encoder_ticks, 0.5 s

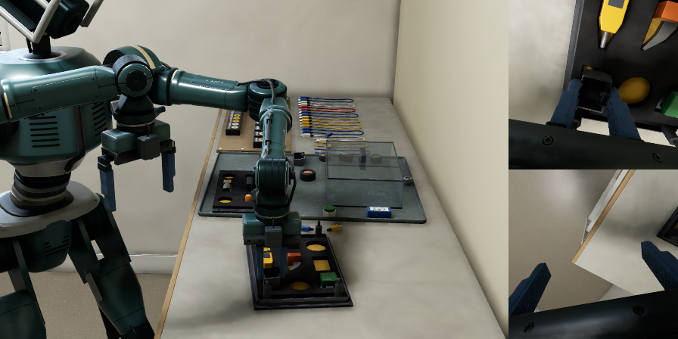R joints 111 22 -92 87 -71 97 -114, 465 -64 269, 0 0 -100, 0 100 0, 110. L joints 88 33 -100 79 90 -79 7, 538 185 49, 0 0 -100, 63 78 0, 32. Torso joints 356. Base. Camera 1443 -708 772, -68 63 -37, 68 73 0
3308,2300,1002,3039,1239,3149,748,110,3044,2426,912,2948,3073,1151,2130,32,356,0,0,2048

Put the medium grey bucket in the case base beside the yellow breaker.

3308,2300,1002,3038,1239,3149,748,110,3025,2422,909,2939,3061,1167,2128,0,356,0,0,2048
